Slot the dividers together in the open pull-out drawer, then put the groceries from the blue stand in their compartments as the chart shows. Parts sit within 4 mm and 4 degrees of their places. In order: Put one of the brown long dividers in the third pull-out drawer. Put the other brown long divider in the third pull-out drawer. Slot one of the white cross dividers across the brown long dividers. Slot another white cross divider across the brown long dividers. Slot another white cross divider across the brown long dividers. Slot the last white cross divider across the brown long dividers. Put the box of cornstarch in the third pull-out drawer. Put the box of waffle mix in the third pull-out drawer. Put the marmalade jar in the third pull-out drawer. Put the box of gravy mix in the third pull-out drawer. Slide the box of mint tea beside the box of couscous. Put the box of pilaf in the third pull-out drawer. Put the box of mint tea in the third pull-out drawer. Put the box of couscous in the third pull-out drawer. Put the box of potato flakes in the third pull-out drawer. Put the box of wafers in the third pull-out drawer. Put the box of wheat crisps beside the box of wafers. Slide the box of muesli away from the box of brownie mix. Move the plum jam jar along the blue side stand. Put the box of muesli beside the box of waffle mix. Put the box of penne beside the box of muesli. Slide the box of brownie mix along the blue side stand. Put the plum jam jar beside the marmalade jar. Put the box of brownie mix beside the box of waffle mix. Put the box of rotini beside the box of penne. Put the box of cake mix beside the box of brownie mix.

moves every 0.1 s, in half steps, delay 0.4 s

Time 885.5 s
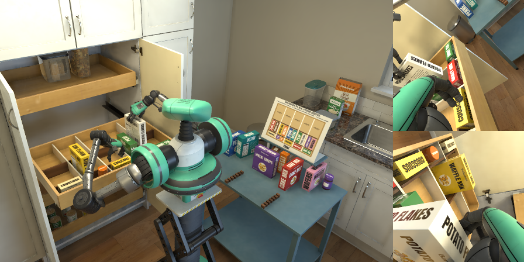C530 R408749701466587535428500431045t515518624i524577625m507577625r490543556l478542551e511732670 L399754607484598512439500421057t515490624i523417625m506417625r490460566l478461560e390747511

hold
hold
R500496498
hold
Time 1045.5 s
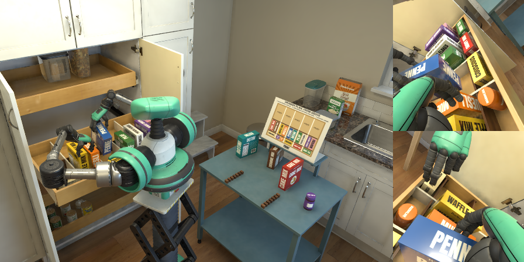C530 R365747663504600506423507437047t516515624i523576625m506577625r490543556l478541551e455730681 L355754615484598513439500421059t515490625i524417626m506416625r490460566l479461560e360709509

L509510493507462495500t500501500i500501500m500501500
L511510493507462495500t500489498i500506499m500505499r500500499l500500499
L511510495507462495500t500498500i500502500m500502500r500501500l500500499
L511508495505462493500t500493499i500505499m500504499r500500499e504484482
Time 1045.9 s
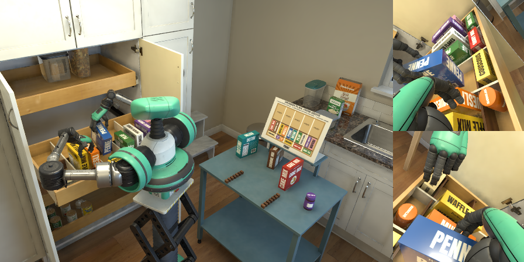C530 R364747663504600506423507437047t515515624i523576625m506577625r490543556l478541551e455730681 L356755615485598512453503412048t515484625i524422626m506422625r490460566l479461560e361709506

L509510493505462493500t500503500i500499500m500500501r500500501l500500501
L511510493505462495500t500502500
L511508495507460495500
L511510495507460493500
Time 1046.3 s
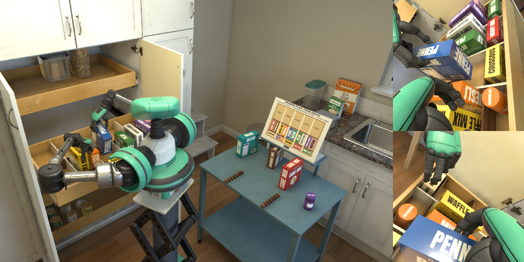C530 R364747663504600506423507437047t515515624i523576625m506577625r490543556l478541551e455730681 L358757614485598512479509403038t515479624i524426625m506426625r490460566l479461559e362708501

L511512493505462493500
L511510493505462495500
L509510493505460495500
L509510495505460495500
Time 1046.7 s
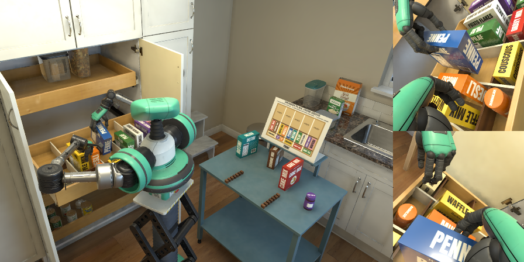C530 R364746663504600506423507437047t515515624i523576625m506577625r490543556l478541551e455731681 L359760613486598512507513401040t515480624i524426625m506426626r490460566l479461560e363706498

L511512495505462495500
L511514495507462495500
L509522493505462493500
L509532495505464495500
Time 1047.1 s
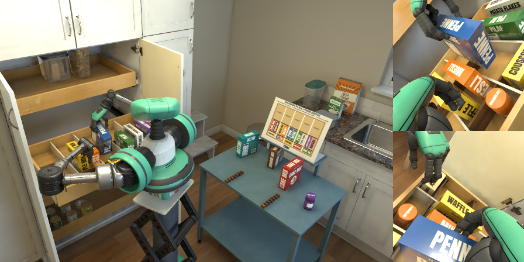C530 R364747663504600506423507437047t515515624i523576625m506577625r490543556l478541551e455731681 L361762611487598512534516407040t515481624i524426625m506426626r490460566l479461560e363708498

L508554497502476496500
L506572497502486498500e500536516
L502580496e503534512
L500574498
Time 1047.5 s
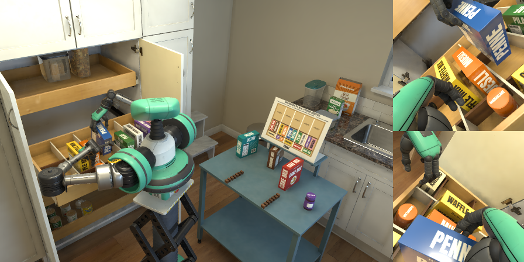C530 R364747663504600506423507437047t516515624i523576625m506577625r490543556l478541551e455731681 L363766610489599513558517421040t515481624i524426625m506426626r490460566l479461560e362712501

L502566498
L502552498
L500542498
L500538498
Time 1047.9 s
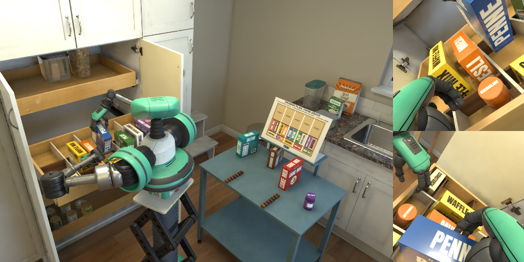C530 R364746663504600506423507437047t515515624i523576625m506577625r490543556l478541551e455730681 L363780610488598513566517427040t515481624i524426625m506426626r490460566l479461560e362719504

L500524498
hold
hold
hold
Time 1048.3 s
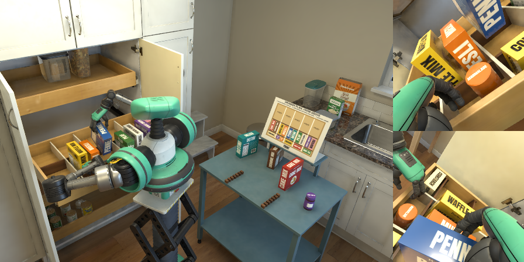C530 R364747663504600506423507437047t515515624i523576625m506577625r490543556l478541551e455730681 L363791610488598513566517427040t515481624i524426625m506426626r490460566l479461560e362725505

L502498500t500495500i500504500m500506499
hold
Li500504500m500505500
Lt500497500i500504500m500504500
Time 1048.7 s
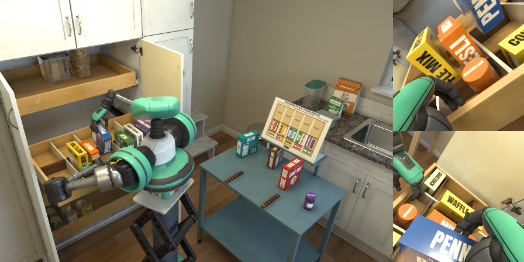C530 R364747663504600506423507437047t516515624i523576625m506577625r490543556l478541551e455730681 L364793610488598513566518427040t515481624i524426625m506426626r490460566l479461560e363726505

Lt500497500i500504500m500504500
Lt500497500i500504500m500505500
Rt502544486m500476489 Lt500497500i500504500m500505500
Lt500496500i500504500m500505500
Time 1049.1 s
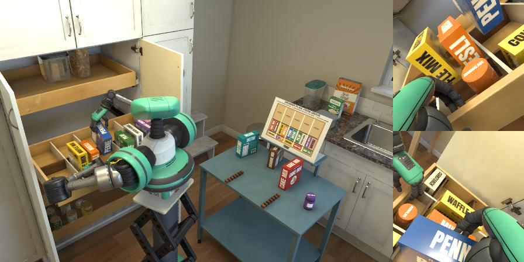C530 R364747663504600506423507437047t515515624i523576625m506577625r490543556l478541551e455730681 L364793610488598513566518427030t515476624i524430625m506432625r490460566l479461560e362727505

Li500504500m500505500
Lt500496500i500504500m501500500
Lt500496500i500504500m500499499
Rt505545485 Li500499500
